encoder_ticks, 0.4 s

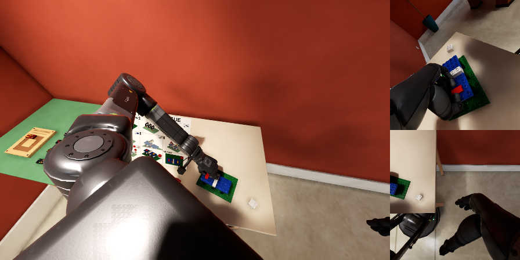R joints 67 80 -65 111 -80 84 -144, 332 -330 310, -57 29 -77, 81 8 -57, 96, tips 15 -12 123, 21 106 124, 4 106 125, -13 107 122, -28 104 102. L joints 71 55 -126 118 39 -15 14, 261 142 61, 0 -3 -100, -25 97 -3, 7, tips 18 -31 107, 19 -63 108, 6 -44 64, -10 -42 57, -22 -41 52. Torso joints 398. Base. Head 40 52. Camera 48 47 723, 47 40 -79, 64 -77 0
2810,2953,1312,3306,1140,3003,413,96,15,-12,123,21,106,124,4,106,125,-13,107,122,-28,104,102,2854,2678,617,3391,2488,1874,2211,7,18,-31,107,19,-63,108,6,-44,64,-10,-42,57,-22,-41,52,398,0,0,2048,2502,2640

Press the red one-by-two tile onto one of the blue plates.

2810,2953,1312,3306,1140,3003,413,96,15,-12,123,21,106,124,4,106,125,-13,107,122,-28,104,102,2871,2682,611,3405,2499,1868,2209,7,17,-31,106,18,-63,108,6,-43,74,-10,-40,64,-21,-40,57,398,0,0,2048,2502,2640
